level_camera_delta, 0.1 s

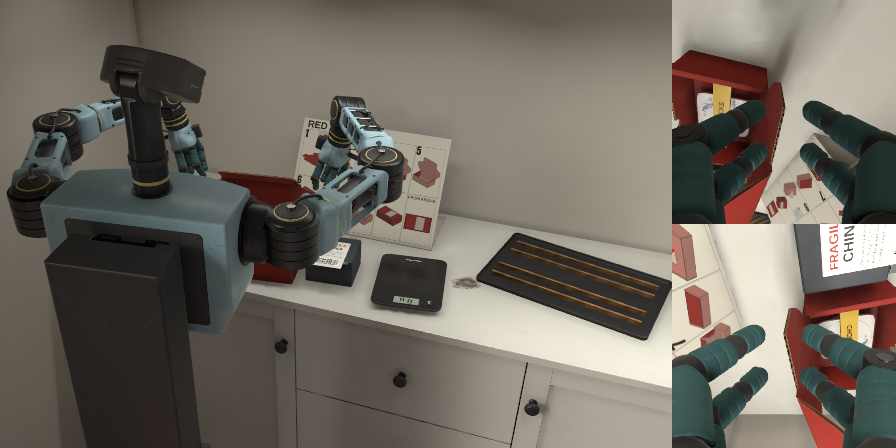R -12 845 1607, -22 96 16, -43 5 -90, 25, tips 19 -21 131, 19 21 131, -19 20 131, -19 -21 131. L -348 845 1672, 26 97 4, -7 -2 100, 25, tips 19 21 131, 19 -21 131, -19 -21 131, -19 21 131. Base. Camera 1056, 1 51 86, 100 -1 0

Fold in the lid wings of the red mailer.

R500520498498501500501t500500500i500500500m500500500r500500500 L496522500502501500501t500500500i500500500m500500500r500500500 B500500500
